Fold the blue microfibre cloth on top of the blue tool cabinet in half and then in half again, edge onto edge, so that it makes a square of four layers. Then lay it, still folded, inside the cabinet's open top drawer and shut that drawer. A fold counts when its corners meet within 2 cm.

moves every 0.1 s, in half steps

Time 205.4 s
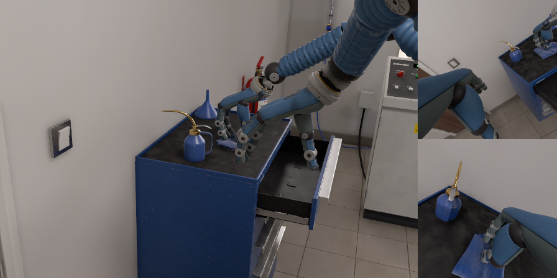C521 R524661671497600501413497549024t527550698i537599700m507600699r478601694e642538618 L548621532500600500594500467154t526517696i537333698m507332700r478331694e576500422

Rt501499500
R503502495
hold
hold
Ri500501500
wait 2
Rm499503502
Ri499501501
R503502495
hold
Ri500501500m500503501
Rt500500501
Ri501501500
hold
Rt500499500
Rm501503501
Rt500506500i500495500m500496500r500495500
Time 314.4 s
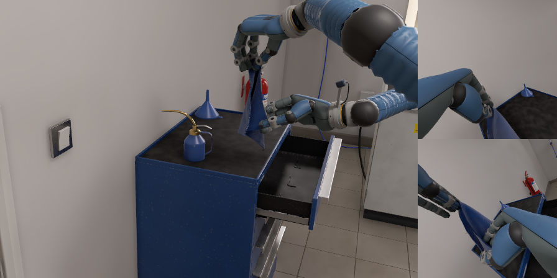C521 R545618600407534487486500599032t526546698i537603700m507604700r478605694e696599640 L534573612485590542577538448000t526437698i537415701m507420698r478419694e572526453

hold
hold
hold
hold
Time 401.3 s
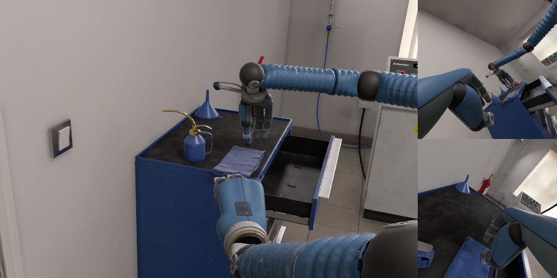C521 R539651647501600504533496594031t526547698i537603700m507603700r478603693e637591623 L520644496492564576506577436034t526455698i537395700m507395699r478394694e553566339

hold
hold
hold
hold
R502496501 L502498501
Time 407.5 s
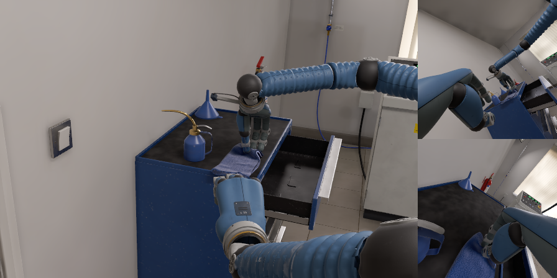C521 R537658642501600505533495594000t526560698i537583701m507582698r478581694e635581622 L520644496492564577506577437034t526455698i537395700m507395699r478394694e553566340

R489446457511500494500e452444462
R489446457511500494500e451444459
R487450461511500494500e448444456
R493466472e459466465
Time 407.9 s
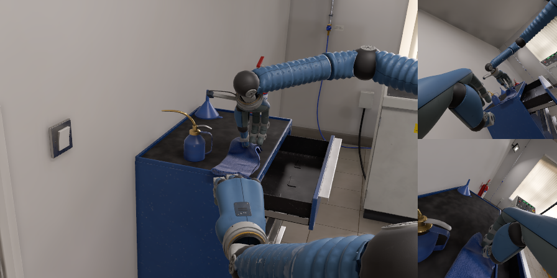C521 R535650635504599513533487594000t526560698i537583701m507582698r478581694e629571618 L520644496492564577506577437034t526455698i537395700m507395699r478394694e553567339

R498482486
R502494496501500498500
hold
hold
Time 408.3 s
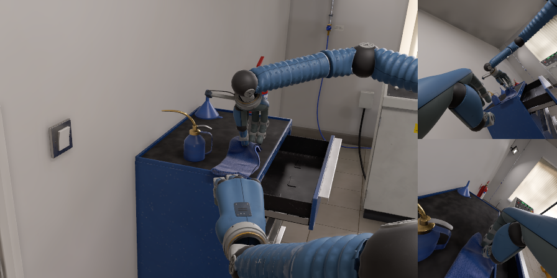C521 R535649634505599514533486593000t526560698i537583701m507582698r478581694e627568616 L520644496492564577506577436034t526455698i537395700m507395699r478394694e553566339

hold
R497494479505500498500e471496473
R489492457511500496500e453482454
R480494433516498494500e431470430
R477496427519500493500e425472419
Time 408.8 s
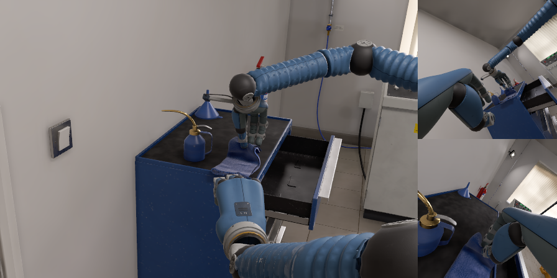C521 R533648629506598518532481593000t526560698i537583701m507582698r478581694e623565611 L520644496492564576506577436034t526455698i537395700m507395699r478394694e553566339

R478504428519500493500e422480413
R480510433519500493500e424492412
R482518439516500494500e430496412
R484522444514500493500e437502413
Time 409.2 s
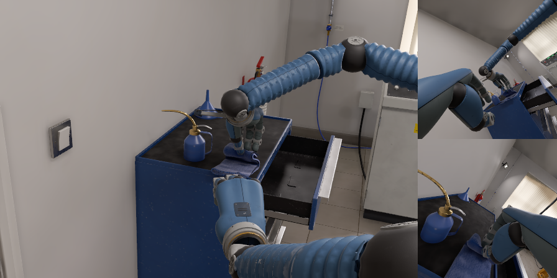C521 R529650618510595529531469590000t526560698i537583701m507582698r478581694e611561598 L520644496492564577506577436034t526455698i537395700m507395699r478394694e553566339

R486524449513500495500e439504412
R487524452511500496500e445506415
R488522459510498498500e454506423
R491518467505498498500e461506433
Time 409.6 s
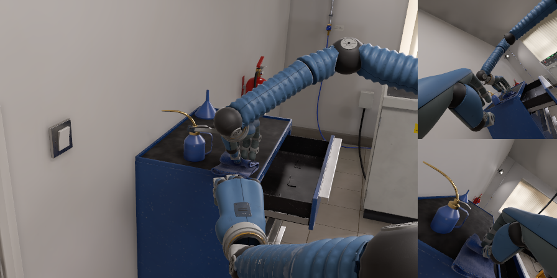C521 R526655610513592536531461587000t526560698i537583701m507582698r478581694e603559585 L520644496492564577506577436034t526455698i537395700m507395699r478394694e553567339

R496510480e473508454
R502502492500500500500
R504498500500500500500
hold
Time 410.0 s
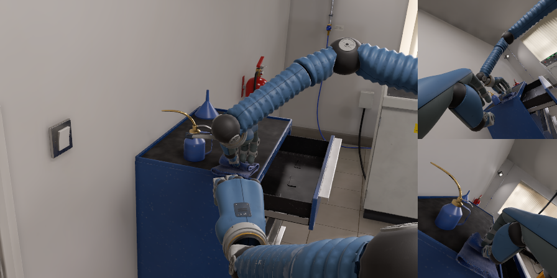C521 R525657607513591538530460586000t526560698i537583701m507582698r478581694e600559580 L520644495492564577506577437034t526455698i537395700m507395699r478394694e553566339

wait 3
R504498502
R505500503
hold
hold
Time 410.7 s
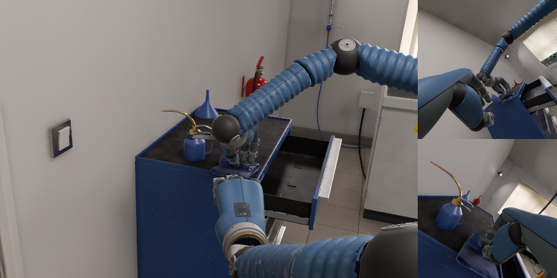C521 R526657607514591538530460586000t526560698i537583701m507582698r478581694e600559580 L520644496492564577506577437034t526455698i537395700m507395699r478394694e553566339

hold
hold
R503492508500504500500
R502488514500506500500e491506481
R504486520499508502500e489500477
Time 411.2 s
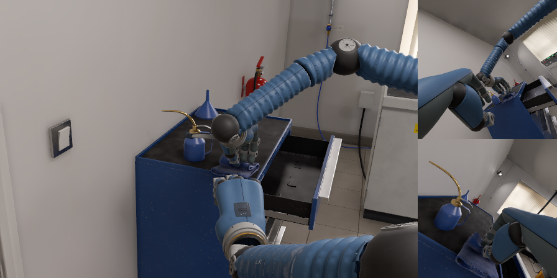C521 R526656608514591538531459586000t526560698i537583701m507582698r478581694e600559580 L520644496492564577506577437034t526455698i537395700m507395699r478394694e553567339

R504486520501506503500e489498477
R504486520e488500479
R507490519500504500500e490502480
R507494514e489508482
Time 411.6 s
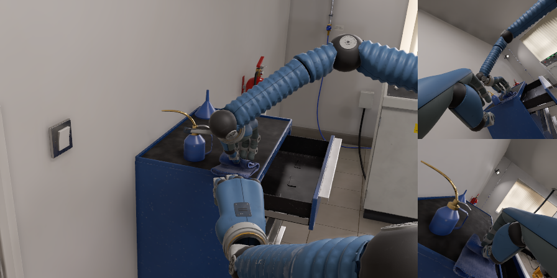C521 R526655612515591538534460585000t526560698i537583701m507582698r478581694e600555578 L520644496492564577506577437034t526455698i537395700m507395699r478394694e553566339

Re491514487
R503494504
hold
R504496502
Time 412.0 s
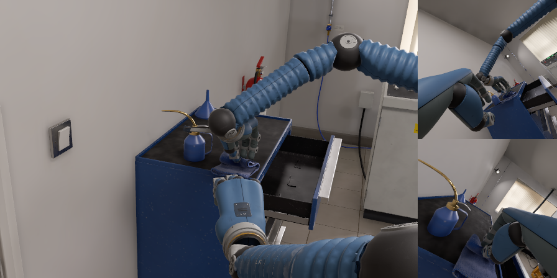C521 R526654612515592537535460585000t526560698i537583701m507582698r478581694e600555578 L520644496492564577506577437034t526455698i537395700m507395699r478394694e553567339

hold
hold
R504500502498498504500
R505504503494498508500
R507506503487496514500
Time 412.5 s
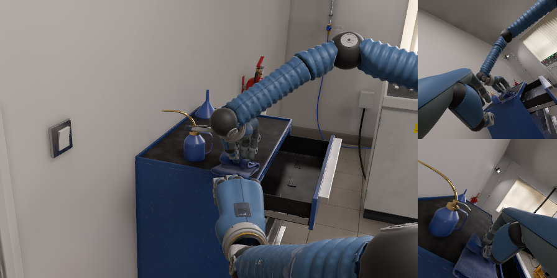C521 R526655612512593536535462586000t526560698i537583701m507582698r478581694e601554579 L520644495492564577506577437034t526455698i537395700m507395699r478394694e553567339

R510508502483496517500
R508506502484498515500
R506504501488498512500
hold
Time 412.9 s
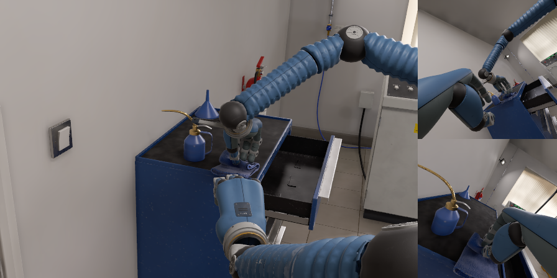C521 R526657612503596528536473589000t526560698i537583701m507582698r478581694e606550586 L520644496492564577506577437034t526455698i537395700m507395699r478394694e553567339

hold
R502500501498502499500
R504498502
hold
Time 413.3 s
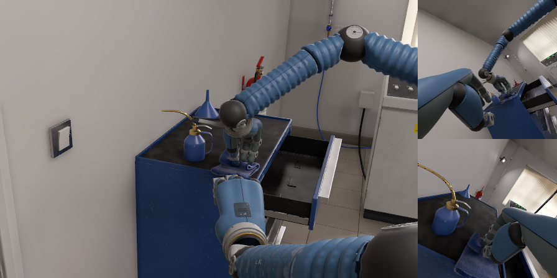C521 R526657612503596527537473589000t526560698i537583701m507582698r478581694e606550587 L520644496492564577506577437034t526455698i537395700m507395699r478394694e553567339

hold
hold
R503498499t504529489i499481492m500495497r500502500
R502498496t503515494i499494496m500503499r500508500
Rt501499499i500510500m500512501r500514500
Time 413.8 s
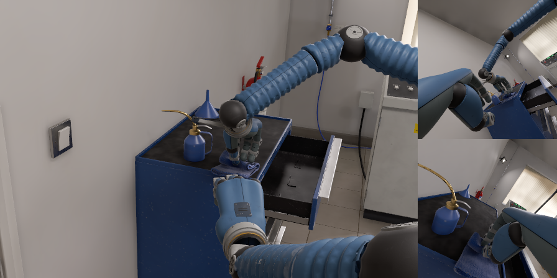C521 R526657612503596527537473589000t526562697i537586701m507585698r478586693e606550587 L520644496492564577506577437034t526455698i537395700m507395699r478394694e553567339

R502498496t501492501i499509499m500514502r500514500
R502498496t501489502i500512499m500512502
R501498494i500508499m500505500r500504500
R499496488t500497500i500504500m500501500
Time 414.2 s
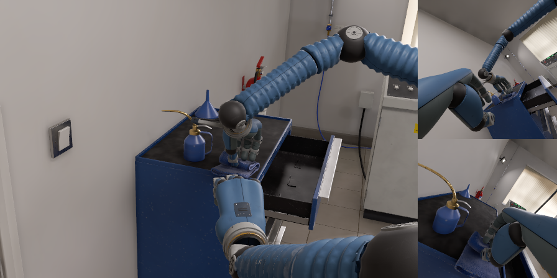C521 R526657611503596527537473589020t527552698i537598699m507598699r478597693e606551586 L520644496492564577506577437034t526455698i537395700m507395699r478394694e553567339

R497496483i500499500
R494496475t500501500
R492498470i500499500
R490496464
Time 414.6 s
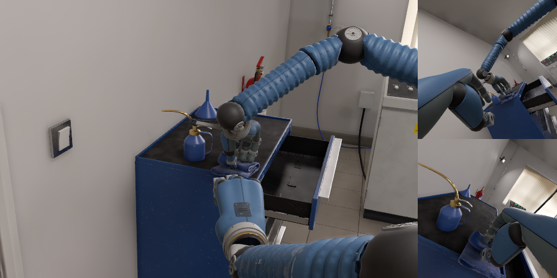C521 R524657606503596527537473589018t527553698i537597700m507598700r478598693e604551584 L520644496492564577506577436034t526455698i537395700m507395699r478394694e553567339

R490496464
R490494464
R491492467
R491488467
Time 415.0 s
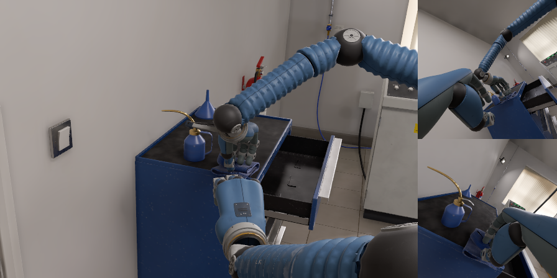C521 R522656600504596527537473589018t527553698i537597700m507598700r478598693e602552579 L520644496492564577506577437034t526455698i537395700m507395699r478394694e553567339

R490482464
R487472457
R485460451
R486458449e482492450
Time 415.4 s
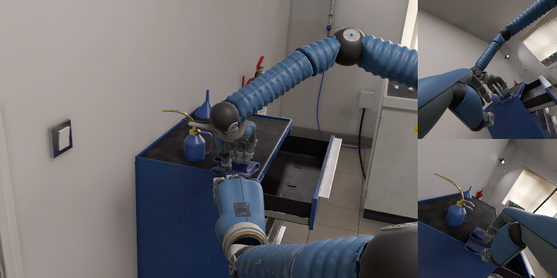C521 R519652592503596527537473589018t527553698i537597700m507597700r478598693e600551575 L520644496492564577506577436034t526455698i537395700m507395699r478394694e553567339

R489462457e482488448
R496476476e486492458
hold
hold
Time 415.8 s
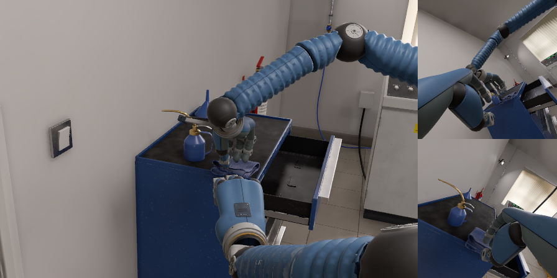C521 R517648588503596527537473589018t527553698i537597700m507597700r478598693e598547569 L520644495492564577506577437034t526455698i537395700m507395699r478394694e553566339

R504498502
hold
hold
hold
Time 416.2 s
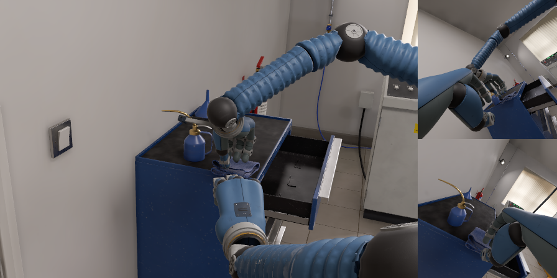C521 R517648588503596527537473589018t527553698i537597700m507597700r478598693e598547569 L520644496492564577506577437034t526455698i537395700m507395699r478394694e553567339

R510502498506500496500t500493500i500507500m500506500r500507500
R516508494511500492500t500484500i500515500m500515500r500514500e477522454
R526516488520500485500i500514500m500514500r500514500e468530428
R533520487525502483500i500509500r500509500e464532411
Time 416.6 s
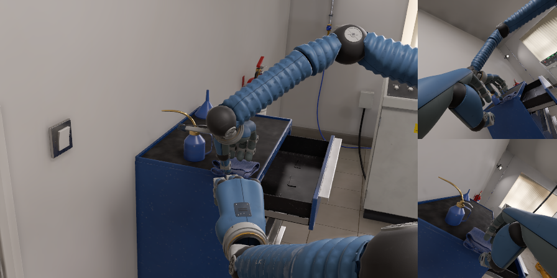C521 R520650587509594534535465587047t527539698i537611700m507612700r478612693e596547564 L520644496492564577506577436034t526455698i537395700m507395699r478394694e553567339

R536524490525502483500e467538414
R536528499520502485500e472536423
R532528513514502489500e481532445
R529528518510502493500e486530465
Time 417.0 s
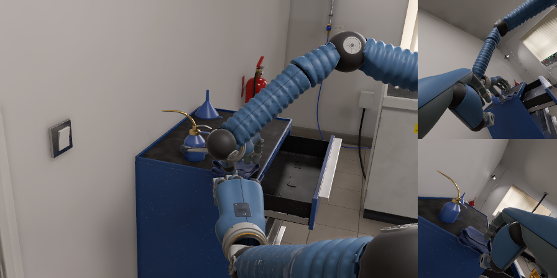C521 R526655587517588545533452582050t526537698i537613700m507613700r478614693e592550551 L520644495492564577506577437034t526455698i537395700m507395699r478394694e553567339

R524524520506502496500
R518518517
R515514516
R512510517
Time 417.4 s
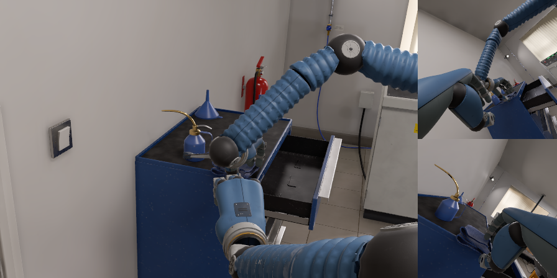C521 R528659590518587546533450580050t526537698i537613700m507613700r478614693e592552551 L520644496492564577506577437034t526455698i537395700m507395699r478394694e553566339

R512510517
R509508518
R510506516
R508502515
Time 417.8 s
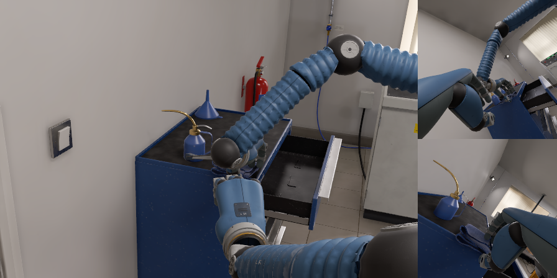C521 R530661593518587546532450580050t526537698i537613700m507613700r478614693e592552552 L520644496492564577506577437034t526455698i537395700m507395699r478394694e553566339

R507494510
R506486507500500500500
R505482504
R505480504
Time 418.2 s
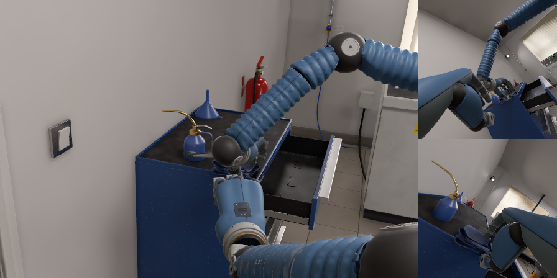C521 R530659594518587546532450580050t526537698i537613700m507613700r478614693e592551553 L520644496492564577506577437034t526455698i537395700m507395699r478394694e553566339

R505482504
R506482507
R507484510
R507484510
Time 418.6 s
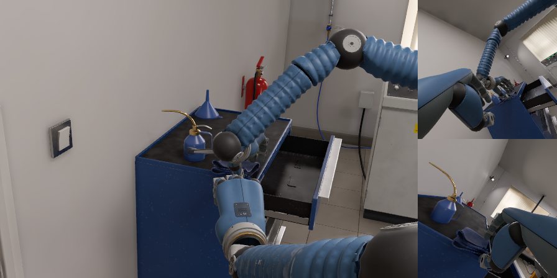C521 R530656595518587546532450580050t526537698i537613700m507613700r478614693e593549554 L520644496492564577506577437034t526455698i537395700m507395699r478394694e553566339

hold
hold
hold
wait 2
R503498499
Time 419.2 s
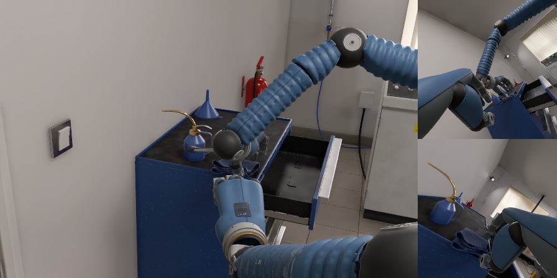C521 R531656595518587546532450580050t526537698i537613700m507613700r478614693e593548555 L520644496492564577506577437034t526455698i537395700m507395699r478394694e553566339

R502498496
hold
R502498496
R502498496
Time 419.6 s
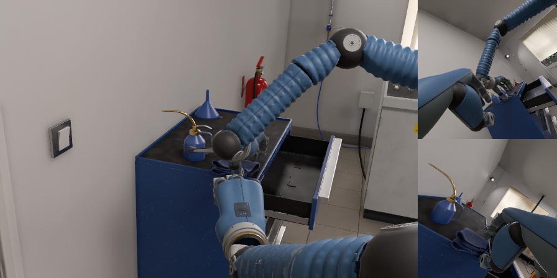C521 R530656595519587546532450580050t526537698i537613700m507613700r478614693e593548554 L520644496492564577506577437034t526455698i537395700m507395699r478394694e553566339

hold
hold
hold
R503498499t500505500i500496500m500496500r500496500
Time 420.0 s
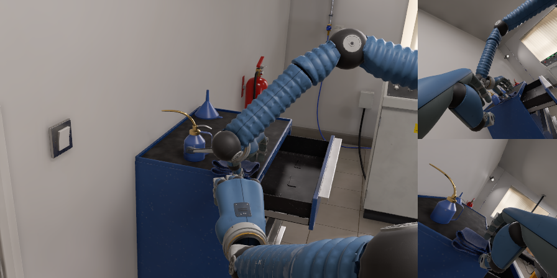C521 R530656594519587546532450580050t526537698i537613700m507613700r478613693e593549554 L520644496492564577506577437034t526455698i537395700m507395699r478394694e553566339

Rt500506500m500495500r500495500
R502500496i500496500m500495500
Rt500504500i500496500m500495500r500495500
R502502496t500504500i500496500m500495500r500495500
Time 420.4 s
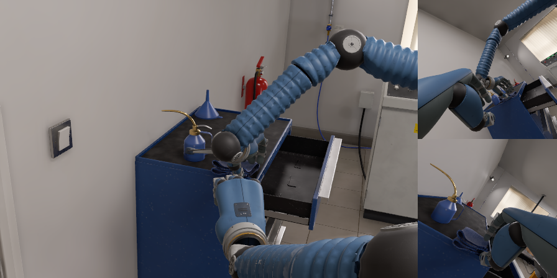C521 R530656594519587546532450580037t527544698i537607700m507606700r478607693e593549553 L520644496492564577506577437034t526455698i537395700m507395699r478394694e553566339

Rt500504500i500496500m500495500r500495500
R502500496t500504500i500496500m500495500r500495500
R502500496t500504500i500496500m500495500r500495500
Rt500504500i500495500m500495500r500495500
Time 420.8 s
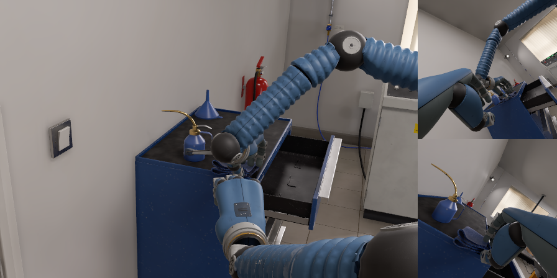C521 R529657593519587546532450580026t527549698i537602700m507599700r478600693e593550553 L520644496492564577506577437034t526455698i537395700m507395699r478394694e553566339

R502500496t499504500i500495500m500495500r500495500
Rt499504500i500495500m500495500r500495500
R502500496t500504500i500495500m500495500r500495500
Rt500505500i500495500m500495500r500495500
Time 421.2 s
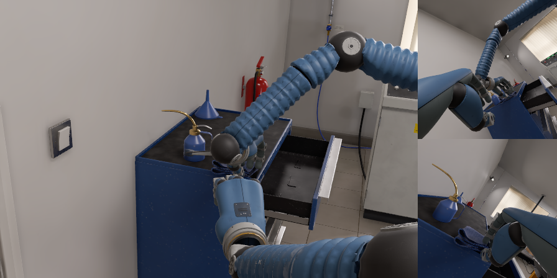C521 R529657592519587546532450580014t527554698i537595700m507593700r478594694e592550552 L520644496492564577506577437034t526455698i537395700m507395699r478394694e553566339

R502500496t500505500i500495500m500495500r500495500
R502500496t500505500i500495500m500494500r500495500
R502500496t500505500i500495500m500494500r500495500
Rt500505500i500495500m500494500r500495500
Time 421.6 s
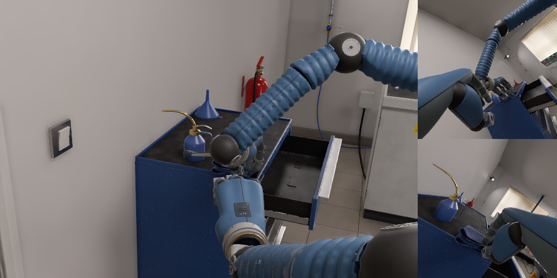C521 R529658591519587546532450580002t527560698i537589700m507586700r478587694e592551552 L520644496492564577506577437034t526455698i537395700m507395699r478394694e553566339

Rt500505500i500494500m500494500r500495500
Rt500505500i500494500r500495500
Rt500506499i500493499m500497499r500496500
Rt500504499i500495499
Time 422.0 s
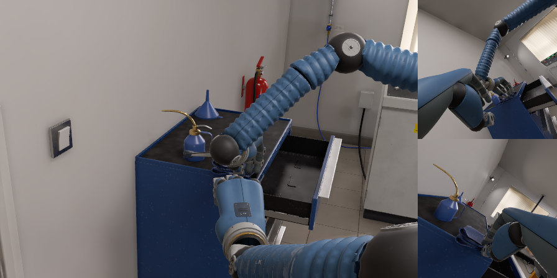C521 R529658591518587546532450580000t527561699i537586701m507581700r478582694e592551552 L520644496492564577506577437034t526455698i537395700m507395699r478394694e553566339

Rt501516495i499490496m500495498
Rt502528490i499483494m501492497
Rt504537485i499478491m501491495
hold
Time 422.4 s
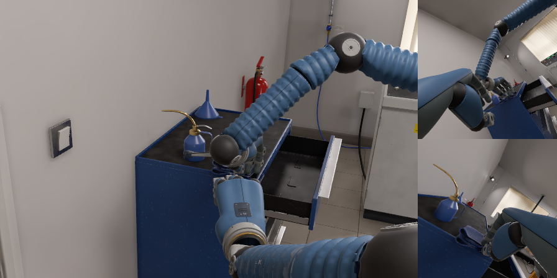C521 R529658591518587546532450580000t527565698i539586701m508574697r478581694e592551552 L520644496492564577506577437034t526455698i537395700m507395699r478394694e553566339

hold
Rt503533486
R504494500
R503486499
R504480495
R503474493
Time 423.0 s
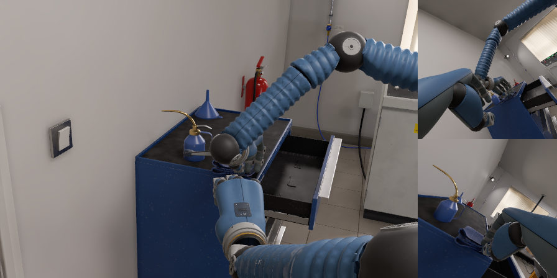C521 R529656591518587546532450580000t527565698i539586701m508574697r478581694e592550552 L520644496492564577506577437034t526455698i537395700m507395699r478394694e553566339

R503478488
R503484484
R504496482
R503506484
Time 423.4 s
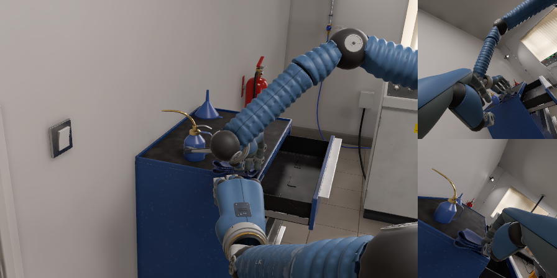C521 R529654588518587546532450580000t527565698i539586701m508574697r478581694e593548550 L520644496492564577506577437034t526455698i537395700m507395699r478394694e553566339

R503510488
hold
hold
hold
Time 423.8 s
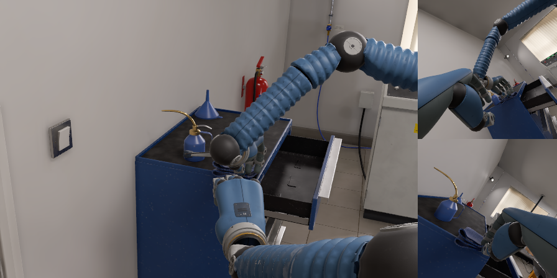C521 R529655586519587547532450580000t527565698i539586701m508574697r478581694e592550549 L520644496492564577506577437034t526455698i537395700m507395699r478394694e553566339

hold
hold
hold
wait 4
R505496504492500503500
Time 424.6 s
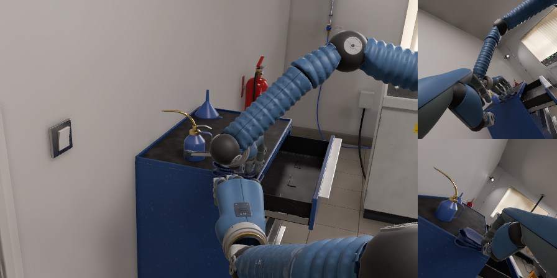C521 R529655586518587546532450580000t527565698i539586701m508574697r478581694e592549549 L520644496492564577506577437034t526455698i537395700m507395699r478394694e553566339

R506494505484500506500
R507490510473500510500
R508488511465500513500
R508486515459502516500
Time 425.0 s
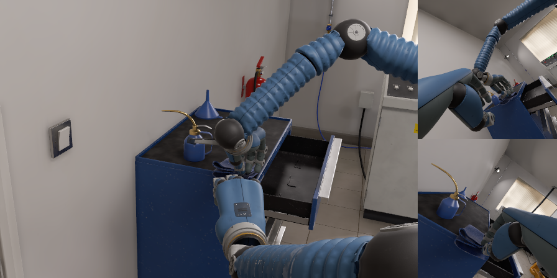C521 R529655587513594533535465587000t527565698i539586701m508574697r478581694e596543557 L520644496492564577506577437034t526455698i537395700m507395699r478394694e553566339

R508486515455502516500
R509488518455502516500
R508490517455500516500
R509494518457500515500
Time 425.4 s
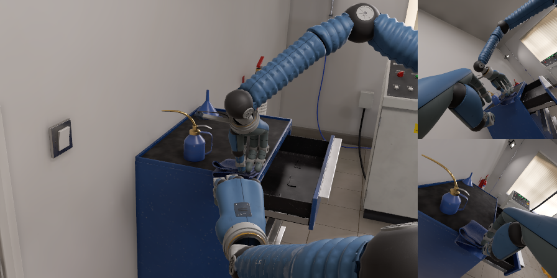C521 R529654588502600507537493593000t527565698i539586701m508575697r478581694e606534575 L520644496492564577506577437034t526455698i537395700m507395699r478394694e553566339

R509494518460502515500
R509496513468502512500
R507494512478502510500
R505496504487500505500
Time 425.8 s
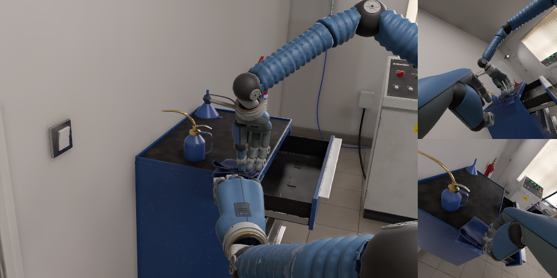C521 R530653589495599488537513592000t527565698i539586701m508575697r478581694e616532589 L520644496492564577506577437034t526455698i537395700m507395699r478394694e553566339

hold
hold
hold
hold
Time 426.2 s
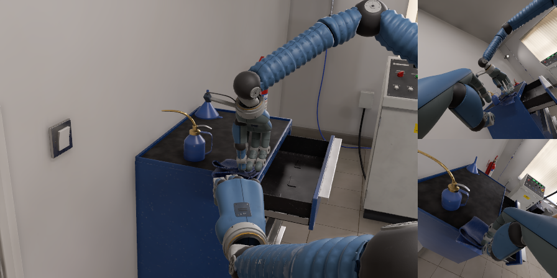C521 R530653589495599487537514592000t527565698i539586701m508575697r478581694e617532591 L520644496492564577506577437034t526455698i537395700m507395699r478394694e553566339

hold
hold
R504498502
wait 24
R505488503
R507482503
R508474506504500500500
